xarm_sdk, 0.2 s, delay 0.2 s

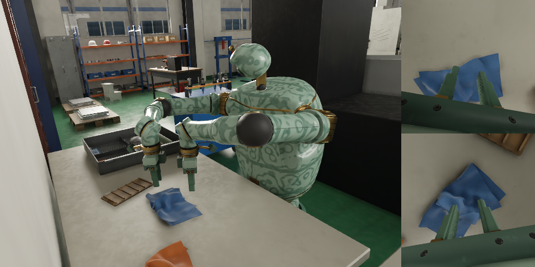R 551 -104 90, -5 -1 -100, -57 -82 3, 34. L 458 -4 84, 1 0 -100, 51 86 0, 34. Base. Camera 849 753 570, -48 -82 -32, -85 52 -7
right.set_servo_cartesian([550.8, -104.0, 90.0, 178.2, 1.9, -35.1])
right.set_gripper_position(266)
left.set_servo_cartesian([457.7, -3.9, 84.2, 179.9, 0.5, 149.3])
left.set_gripper_position(262)
base.move(0.0, 0.0, 0.0)

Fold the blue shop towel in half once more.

right.set_servo_cartesian([536.8, -119.5, 90.1, 178.5, 1.0, -51.7])
left.set_servo_cartesian([457.7, 6.3, 84.0, 179.8, 0.1, 135.7])
base.move(0.1, -0.1, 0.0)
